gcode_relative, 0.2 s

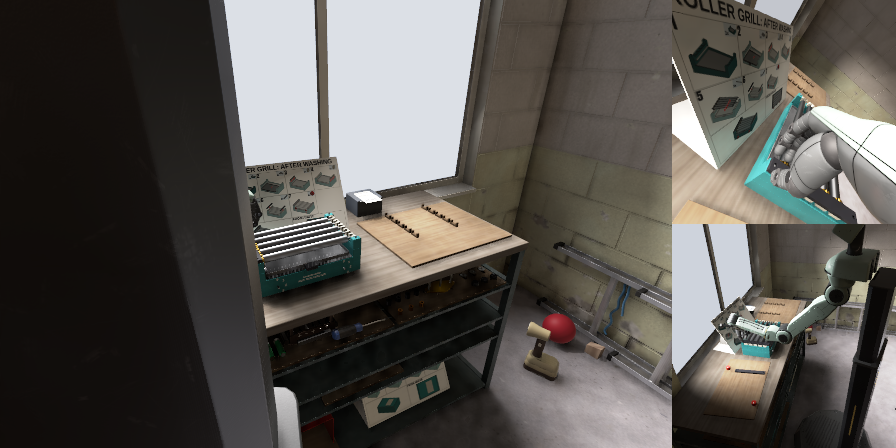R 738 -13 149, 0 0 -100, 27 -96 0, 23, tips 19 35 149, 31 77 150, 9 77 150, -14 49 75. Base. Camera -275 -129 633, 88 -16 -44, -18 -98 -1

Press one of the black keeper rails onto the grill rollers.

G91 G1 X-9.5 Y-2.5 Z5.9 A0.0 B0.0 C0.0 S36.3
M100 (index) -0.4 1.5 -0.2
M100 (middle) -1.0 0.9 -0.2
M100 (ring) 0.0 -0.9 2.2
